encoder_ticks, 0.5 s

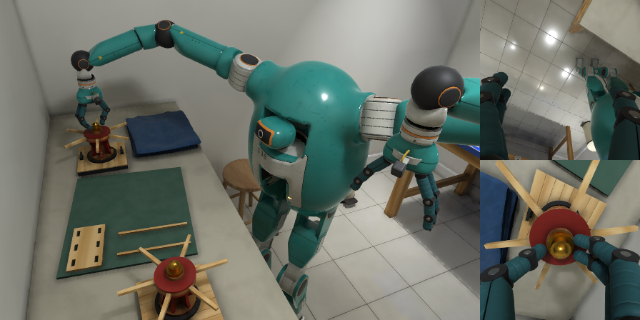R joints 95 98 -113 66 -62 72 160, 377 -667 170, 3 0 -100, 100 -3 3, 34, tips 0 -26 145, 12 25 146, -12 25 146. L joints 117 110 -80 125 -58 105 -48, 271 368 367, 0 0 -100, 0 -100 0, 126, tips 0 75 145, 12 -74 147, -12 -74 147. Torso joints 487. Base. Camera 848 466 792, -62 -54 -57, -67 74 4
3126,3168,765,2796,1346,2864,3873,34,0,-26,145,12,25,146,-12,25,146,3385,3304,1138,3465,1384,3238,1505,126,0,75,145,12,-74,147,-12,-74,147,487,0,0,2048

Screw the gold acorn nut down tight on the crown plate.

3109,3160,779,2774,1365,2876,3338,36,0,-26,145,12,26,146,-12,26,146,3384,3304,1137,3465,1384,3238,1504,126,0,75,145,12,-74,147,-12,-74,147,487,0,0,2048
